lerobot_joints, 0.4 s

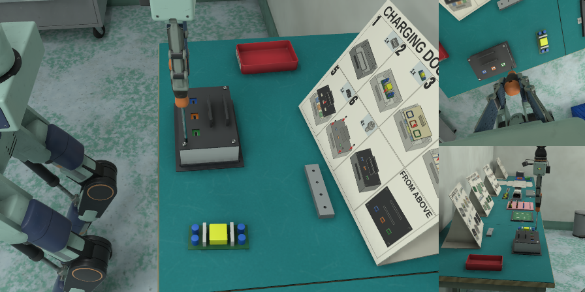R joints 62 14 51 112 -13 59 0, 420 -123 243, 0 -1 -100, -9 -100 1, 31. Torso joints 355. Base. Camera 435 -707 687, 6 67 -74, 100 -8 0
{"j1.pos": 62.4, "j2.pos": 14.2, "j3.pos": 51.3, "j4.pos": 112.4, "j5.pos": -13.4, "j6.pos": 59.2, "j7.pos": 0.3, "grip.pos": 22, "t1.pos": 354.8, "forward.pos": 0.0, "left.pos": 0.0, "turn_left.pos": 0.0}

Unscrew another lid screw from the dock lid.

{"j1.pos": 55.3, "j2.pos": 12.3, "j3.pos": 42.2, "j4.pos": 112.6, "j5.pos": -10.2, "j6.pos": 58.7, "j7.pos": 51.2, "grip.pos": 0, "t1.pos": 355.3, "forward.pos": 0.2, "left.pos": 0.0, "turn_left.pos": 0.0}
